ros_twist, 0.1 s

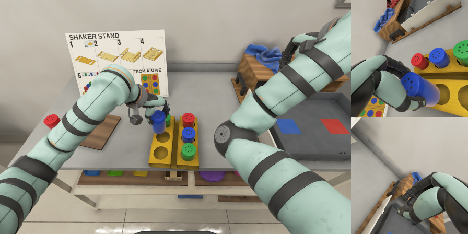R 513 -292 1133, 14 -1 -99, 99 -6 14, 12, tips 13 27 104, 17 52 106, 3 52 105. L 482 56 966, 0 1 -100, -65 76 0, 39, tips 13 -13 104, 18 -64 105, 3 -64 105. Base. Head 0 42. Camera 141 0 1368, 65 0 -76, 0 -100 0

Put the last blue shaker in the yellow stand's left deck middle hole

right_twist: {linear: {x: 0.000, y: 0.000, z: 0.000}, angular: {x: 0.00, y: 0.00, z: 0.00}}
right_gripper: {position: 0.013}
right_thumb: {thumb_x: 0.000, thumb_y: 0.000, thumb_z: 0.000}
right_index: {index_x: 0.000, index_y: 0.000, index_z: 0.000}
right_middle: {middle_x: 0.000, middle_y: 0.000, middle_z: 0.000}
left_twist: {linear: {x: -0.005, y: -0.010, z: -0.006}, angular: {x: -0.03, y: 0.02, z: 0.00}}
left_gripper: {position: 0.024}
left_thumb: {thumb_x: 0.001, thumb_y: 0.011, thumb_z: 0.000}
left_index: {index_x: 0.000, index_y: 0.000, index_z: 0.000}
left_middle: {middle_x: 0.001, middle_y: -0.010, middle_z: 0.000}
cmd_vel: {linear: {x: 0.000, y: 0.000}, angular: {z: 0.00}}
head: {pan: 0.00, tilt: 0.00}
